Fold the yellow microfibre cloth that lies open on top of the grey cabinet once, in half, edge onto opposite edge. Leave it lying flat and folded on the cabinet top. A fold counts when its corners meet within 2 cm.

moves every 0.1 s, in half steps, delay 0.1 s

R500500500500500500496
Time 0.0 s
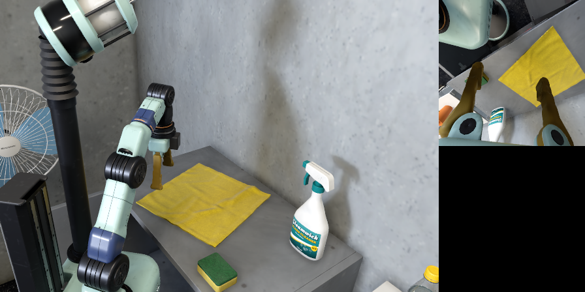C529 R468651470500600500515500599100e453621430

R496504504500496500500
R492512510500488498488
R487520520500478498500
R483526526502472498490
R479530531502468498500
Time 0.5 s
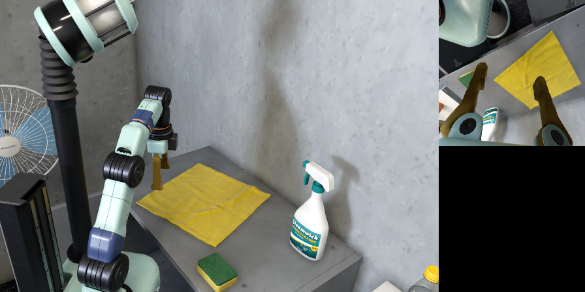C529 R465655474501600500501500600078e452621431

R477532533502464496491
R477534535502462496500
R477534535502462498492
R477534535502464498500
R477534535504464498491
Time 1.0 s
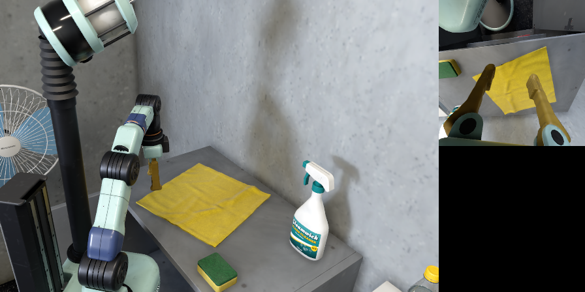C529 R459664483504600502469500595061e449623435

R477534535504462498500
R477534535504462496491
R477534535502464496500
R477534535502464496491
R477534535502462498500
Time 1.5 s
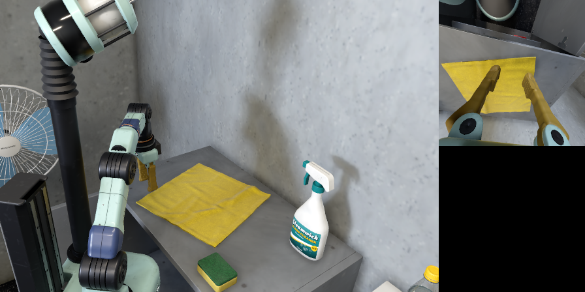C529 R453674493506600505439500579035e446626440

R477534533502462498495
R477540535504468498500
R477550535504474498500
R479560531502482500500
R481564528
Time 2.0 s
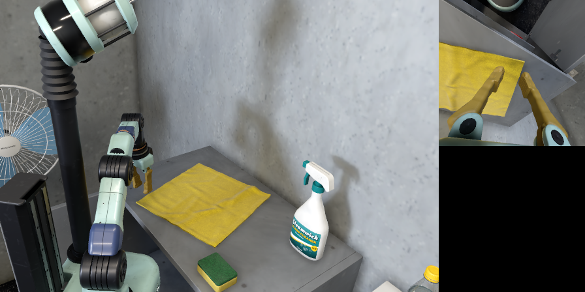C529 R447686502506599508420500560030e443632446

R485558522
R490544516
R494526510
hold
hold
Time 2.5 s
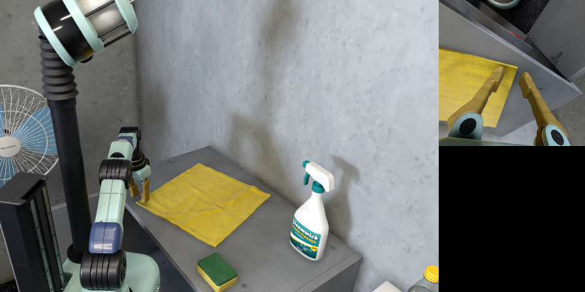C529 R445696505506599508420500560030e442637449

hold
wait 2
R502504500
R504510498
R504512498
R502510498
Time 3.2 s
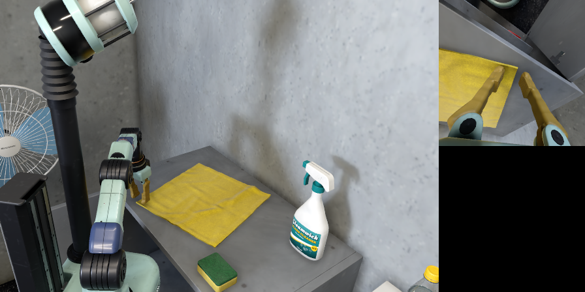C529 R445697505506599508420500560030e443636449

R500510500
R500512500
R500512500
R500512500
R500500500
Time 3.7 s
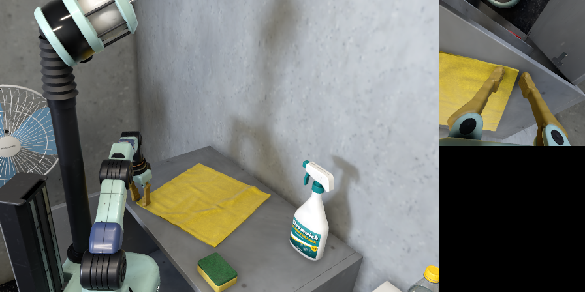C529 R445699505506599509420500560030e443637449

hold
hold
hold
hold
hold
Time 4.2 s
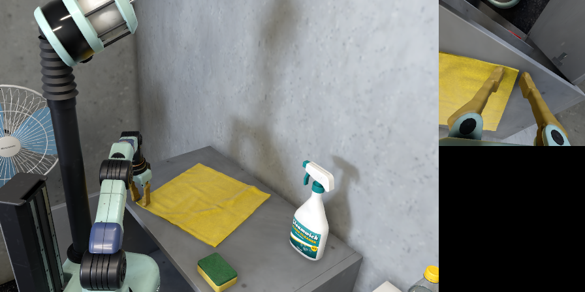C529 R445699505506599508420500560030e443637449

R502502498500500500492
R506502496500500500485
R506502496
R506502496500500500479
R506502494
R506500496500500500494
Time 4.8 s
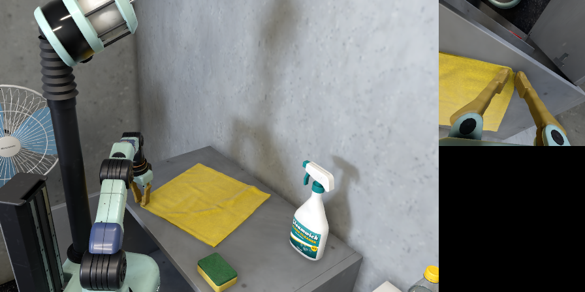C529 R447700504506599508420500560008e443635449

R506500496
R506500496
R504500496
R504500496
hold
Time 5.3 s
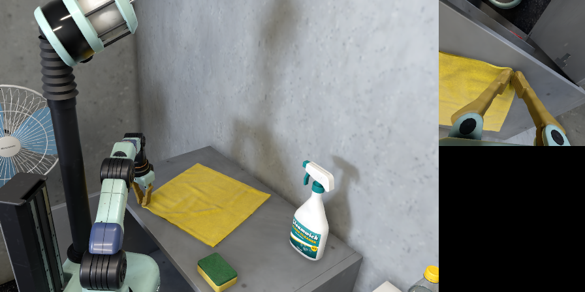C529 R448700503506599508420500560003e444634448

R502498496
R504492496
R506482496
R508468494
R508458492
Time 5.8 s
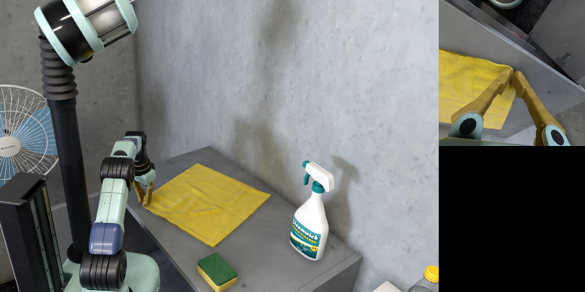C529 R449696502506599508420500560003e444633447

R504470494
hold
R500500500
hold
hold
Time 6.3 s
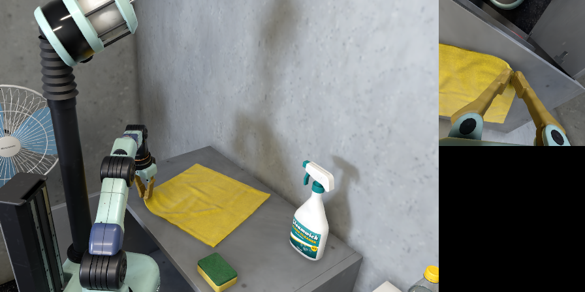C529 R450692502506599508420500560003e445632446

hold
R516490498504494502500
R534480499506488506500
R554468497508484512500
R564464496510480514500
R572460496512476514500
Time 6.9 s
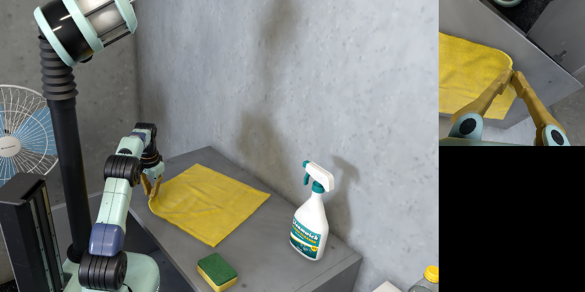C529 R458687502499599513415492552002e451630443

R574464494514476514500
R576472488518480514500
R578478482522482515500
R579480476524482515500
R575480470522484513500
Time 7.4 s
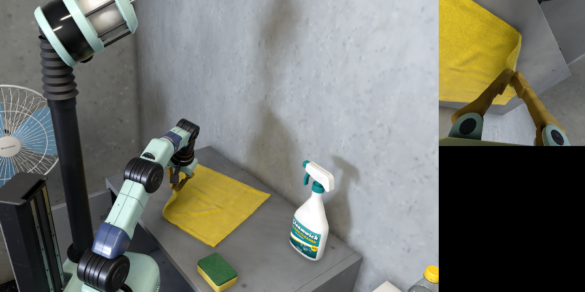C529 R478679499481595527409473532002e465631438

R565478460514494508500
R555476445506502506500
R548482437498508506500
R546496433492510506500
R544524439486508506500
